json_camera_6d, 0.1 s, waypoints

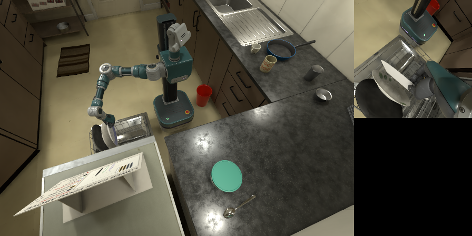R -543 46 1286, -39 61 69, 80 -16 58, 0, tips 15 36 123, 21 49 124, 4 47 124, -12 47 122, -28 49 109. Base. Camera 1729, 1 -48 -88
{"arm": {"position": [-0.543, 0.046, 1.286], "rotation": [-0.462, -0.780, 0.422, 0.797, -0.157, 0.583], "gripper": 0.000, "thumb": [0.015, 0.036, 0.123], "index": [0.021, 0.049, 0.124], "middle": [0.004, 0.047, 0.124], "ring": [-0.012, 0.047, 0.122], "little": [-0.028, 0.049, 0.109]}, "base": [0.000, 0.000, 0.000]}

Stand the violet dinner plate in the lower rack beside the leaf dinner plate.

{"arm": {"position": [-0.540, 0.066, 1.325], "rotation": [-0.454, -0.783, 0.425, 0.799, -0.148, 0.583], "gripper": 0.000, "thumb": [0.015, 0.069, 0.106], "index": [0.019, 0.024, 0.109], "middle": [0.006, 0.032, 0.113], "ring": [-0.012, 0.046, 0.121], "little": [-0.028, 0.050, 0.109]}, "base": [0.000, 0.000, 0.000]}
